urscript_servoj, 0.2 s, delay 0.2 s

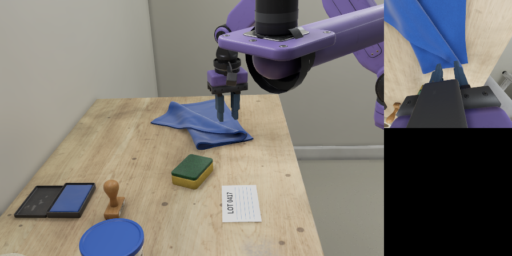R joints 13 -29 33 100 0 46 42, 517 74 73, 2 0 -100, -45 -89 -1, 30. Camera -199 759 509, 71 -56 -43, -64 -77 -6
servoj([0.2311, -0.4984, 0.5706, 1.7412, -0.0076, 0.8059, 0.7403])
rq_move(174)

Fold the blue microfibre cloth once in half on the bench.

servoj([0.1734, -0.4521, 0.7335, 1.3866, -0.0320, 0.8656, 0.5058])
rq_move(160)
